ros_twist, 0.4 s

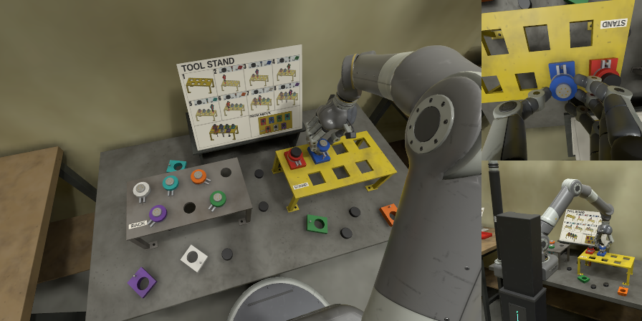R 615 -260 210, 1 2 -100, 15 99 2, 42, tips 0 -31 175, 30 30 178, 0 34 178, -30 17 175. Base. Camera 222 151 839, 52 -14 -84, -27 -96 0

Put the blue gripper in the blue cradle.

twist: {linear: {x: 0.001, y: 0.002, z: -0.025}, angular: {x: 0.00, y: 0.00, z: 0.00}}
gripper: {position: 0.027}
thumb: {thumb_x: 0.000, thumb_y: 0.000, thumb_z: 0.000}
index: {index_x: 0.000, index_y: 0.000, index_z: 0.000}
middle: {middle_x: 0.000, middle_y: 0.000, middle_z: 0.000}
ring: {ring_x: 0.000, ring_y: 0.000, ring_z: 0.000}
cmd_vel: {linear: {x: 0.000, y: 0.000}, angular: {z: 0.000}}
